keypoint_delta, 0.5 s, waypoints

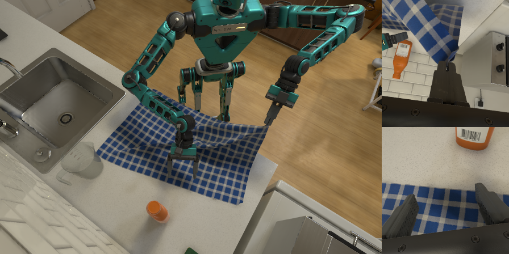R -1 874 232, -4 69 -72, -100 -1 4, 88. L 308 700 383, -33 67 -67, 90 0 -45, 2. Camera 933, 3 89 45, 100 -4 0

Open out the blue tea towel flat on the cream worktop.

R551510475515496507515498488 L500500500504500498496500502
